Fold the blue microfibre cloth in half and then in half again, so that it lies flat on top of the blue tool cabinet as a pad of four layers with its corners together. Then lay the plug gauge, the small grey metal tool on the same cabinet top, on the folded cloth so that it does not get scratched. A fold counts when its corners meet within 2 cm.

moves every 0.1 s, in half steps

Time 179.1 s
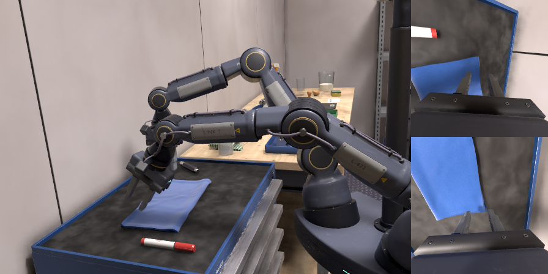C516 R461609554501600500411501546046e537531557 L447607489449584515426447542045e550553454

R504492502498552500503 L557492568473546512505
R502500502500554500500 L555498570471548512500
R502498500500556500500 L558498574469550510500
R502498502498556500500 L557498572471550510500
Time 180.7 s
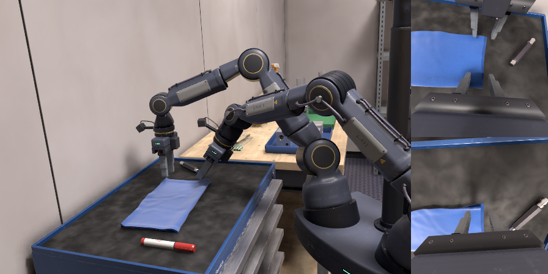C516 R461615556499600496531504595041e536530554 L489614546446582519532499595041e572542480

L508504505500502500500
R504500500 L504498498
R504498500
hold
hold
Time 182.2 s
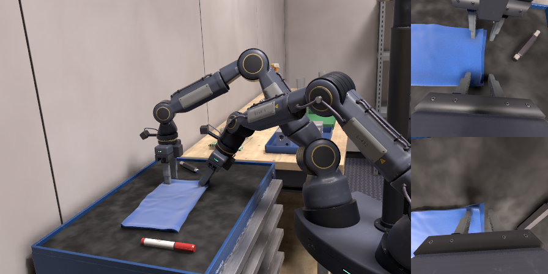C516 R463621555499600496533504594041e535530554 L490619546445582519533500594041e572543481

R502502498500500500460 L504504498500500500460
hold
hold
hold
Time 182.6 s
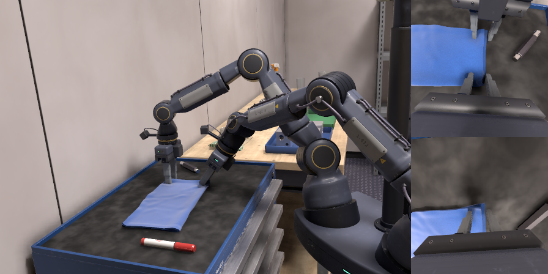C516 R463621555499600495533505594025e535530554 L490619545445581519533500594021e572543481

L504504500
hold
hold
hold
R502500500 L504502498
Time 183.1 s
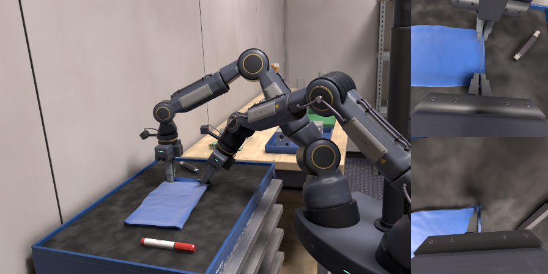C516 R463621555499600495533505594006e535530554 L490619546445581519533500594004e572543481

R502482496 L502484494
R499460490502498500500 L499464490
R494436478 L499438480500498500500
R492424467502496500500 L496424470500496500500
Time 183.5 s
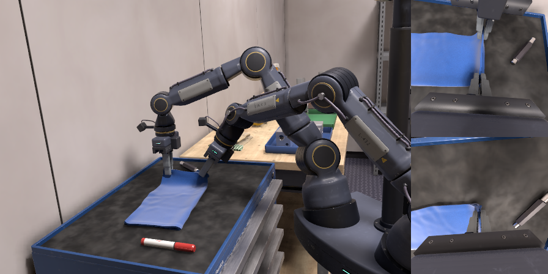C516 R462611552499600496532504595005e537529553 L489610543445581519532500595004e573540478

R489424455 L491424459
R484434445502496500500 L486436449500498500500
R479442435 L483444439500496500500
R479450427e477508482 L481450431
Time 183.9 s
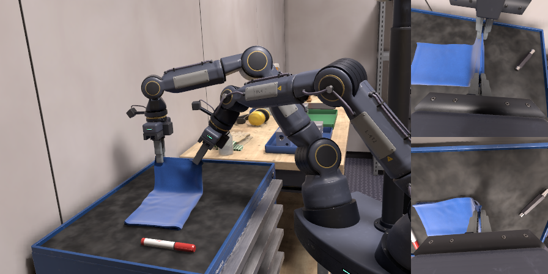C516 R458597539500600497530503595005e536529549 L485596531445581518530500595004e574535469

R476462422500496502500 L481460427500498500500e492484448
R476470420 L478468423500496500500
R474480418502496500500 L476480422
R476490420 L478490423
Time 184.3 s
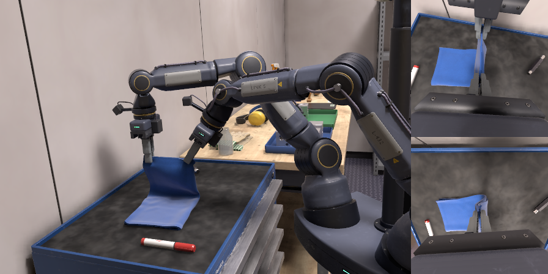C516 R452592521500600498528502596005e529532542 L479591514444581517528499596004e573531457

R479498427 L481496431498498500500
R484500443500498502500 L486500443498496500500
R492500467 L494500466
hold
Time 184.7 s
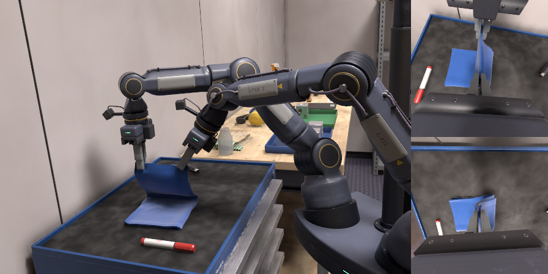C516 R449592511500600498527502596005e524535535 L476591504444582515527500596004e573530451

R502498500
hold
hold
hold
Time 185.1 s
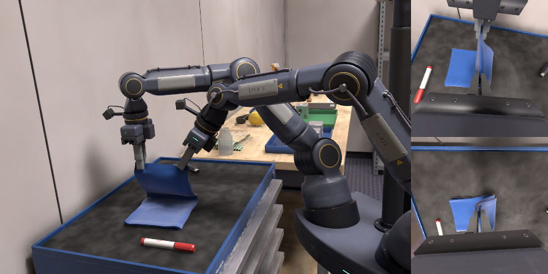C516 R449592511500600498527502596005e524535535 L476591505444582515526500596004e573530451

hold
hold
hold
R498512476502500500500 L500514476500502500500
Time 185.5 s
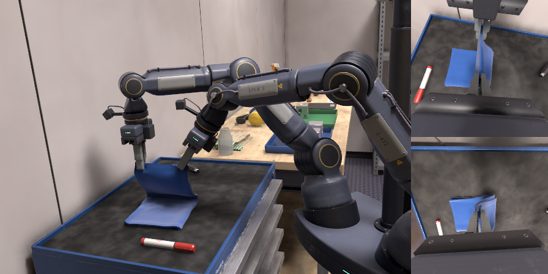C516 R448592511500600498527502596005e524535535 L476591504444582515527500596004e573530451

R493530454502502500500 L494530452
R490542443 L490540441502502500500
R490546449500502500500 L492546444
R493552454500502500500 L494552450500504500500
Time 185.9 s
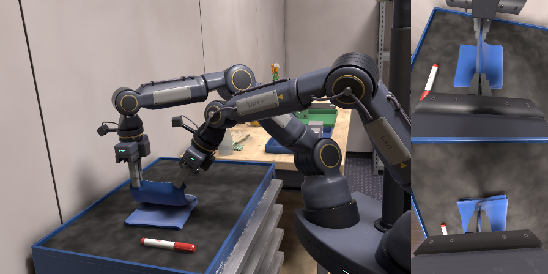C516 R446602499501600499529501596005e520539529 L474601492444581517528500596004e571530445

R493554458502502502500 L497554454
R496550466502502502500 L497552464
R498544476 L500546472
R499534484 L501536482500502498500
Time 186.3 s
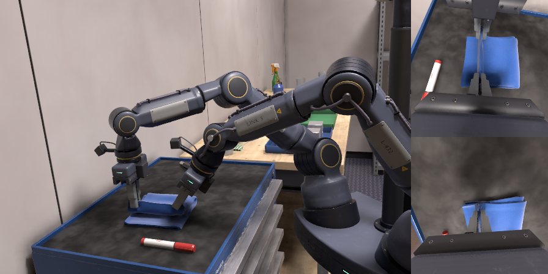C516 R445613493500600500530500595005e516543525 L472612485445581517530500596004e569532441

R499526488500500500519 L501528486500502498520
R501512492 L503516492
hold
R502498500500500502500
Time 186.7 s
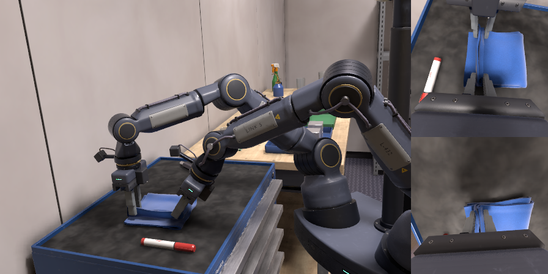C516 R444616491500600500530500595024e515545524 L472615484445582518530499595023e567533440

hold
hold
hold
L502498500
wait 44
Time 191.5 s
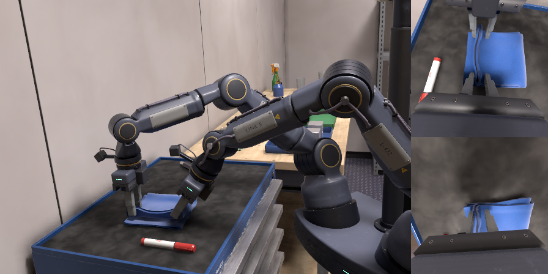C516 R444616492500600500530500595024e515544524 L472615484446582518530499595024e567533440

R501484492500500500519 L499484492500500502520
R499470486500500500522 L499470486500500502522
R501458490 L501458490500500500500
R502450500 L502450498
